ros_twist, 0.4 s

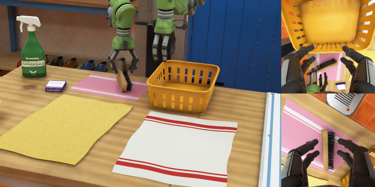R 473 -21 64, 0 0 -100, -47 88 0, 51, tips 18 -34 147, 18 34 147, -18 34 147, -18 -34 147. L 545 172 172, -5 0 -100, 100 -9 -5, 74, tips 18 45 147, 18 -45 147, -18 -44 147, -18 45 147. Camera 2175 548 685, -89 -26 -38, -29 96 3

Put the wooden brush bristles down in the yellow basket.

right_twist: {linear: {x: 0.000, y: 0.001, z: -0.069}, angular: {x: 0.02, y: -0.01, z: 0.00}}
right_gripper: {position: 0.021}
right_thumb: {thumb_x: 0.000, thumb_y: 0.039, thumb_z: -0.012}
right_index: {index_x: 0.000, index_y: -0.052, index_z: -0.014}
right_middle: {middle_x: 0.000, middle_y: -0.051, middle_z: -0.015}
right_ring: {ring_x: 0.000, ring_y: 0.050, ring_z: -0.015}
left_twist: {linear: {x: 0.000, y: 0.000, z: 0.000}, angular: {x: 0.00, y: 0.00, z: 0.00}}
left_gripper: {position: 0.074}
left_thumb: {thumb_x: 0.000, thumb_y: 0.000, thumb_z: 0.000}
left_index: {index_x: 0.000, index_y: 0.000, index_z: 0.000}
left_middle: {middle_x: 0.000, middle_y: 0.000, middle_z: 0.000}
left_ring: {ring_x: 0.000, ring_y: 0.000, ring_z: 0.000}
